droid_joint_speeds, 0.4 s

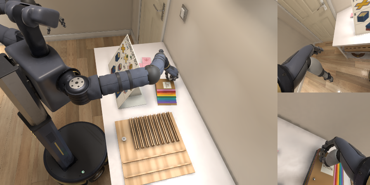R joints 94 33 -122 66 65 -63 96, 694 -342 57, 0 0 -100, 66 -75 0, 17, tips 15 31 124, 24 63 125, 6 62 126, -10 43 56, -22 42 51. L joints 61 124 -42 143 100 -58 30, 317 374 282, 0 0 -100, -100 0 0, 96, tips 15 12 123, 21 -106 124, 4 -106 125, -13 -107 122, -28 -104 102. Torso joints 666. Base. Camera -168 -729 1002, 50 38 -78, 66 -75 6

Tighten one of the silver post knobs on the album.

[0.00, -0.09, -0.06, -0.10, 0.10, -0.10, 0.18, 0.98, -0.001, -0.005, 0.001, 0.000, 0.000, 0.000, 0.001, 0.003, 0.002, 0.000, 0.000, 0.000, 0.000, 0.000, 0.000, 0.00, 0.00, -0.01, 0.01, -0.01, 0.01, 0.00, 0.00, 0.000, 0.000, 0.000, 0.000, 0.000, 0.000, 0.000, 0.000, 0.000, 0.000, 0.000, 0.000, 0.000, 0.000, 0.000, 0.004, 0.000, 0.000, 0.000]
